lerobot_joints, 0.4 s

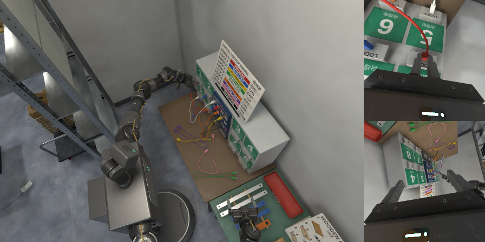R joints 79 56 -82 109 -40 16 70, 539 -172 400, 18 80 -57, -98 22 0, 110. L joints 44 70 -48 52 -41 3 72, 568 758 255, 65 10 -76, -16 99 -1, 15. Torso joints 923. Base. Camera 308 -339 1643, 5 50 -86, 96 -26 -10
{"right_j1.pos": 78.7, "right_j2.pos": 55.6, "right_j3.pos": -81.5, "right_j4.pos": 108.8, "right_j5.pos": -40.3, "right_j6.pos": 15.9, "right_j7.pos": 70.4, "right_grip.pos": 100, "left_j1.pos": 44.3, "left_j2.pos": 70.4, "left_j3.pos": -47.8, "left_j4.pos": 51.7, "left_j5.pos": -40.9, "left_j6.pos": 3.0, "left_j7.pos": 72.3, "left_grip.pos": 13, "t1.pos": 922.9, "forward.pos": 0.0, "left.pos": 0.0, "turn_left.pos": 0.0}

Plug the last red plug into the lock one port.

{"right_j1.pos": 78.8, "right_j2.pos": 55.2, "right_j3.pos": -81.6, "right_j4.pos": 108.4, "right_j5.pos": -40.4, "right_j6.pos": 16.0, "right_j7.pos": 70.3, "right_grip.pos": 100, "left_j1.pos": 47.2, "left_j2.pos": 68.1, "left_j3.pos": -48.7, "left_j4.pos": 47.4, "left_j5.pos": -41.3, "left_j6.pos": 3.4, "left_j7.pos": 69.9, "left_grip.pos": 0, "t1.pos": 922.9, "forward.pos": 0.1, "left.pos": 0.0, "turn_left.pos": 0.0}
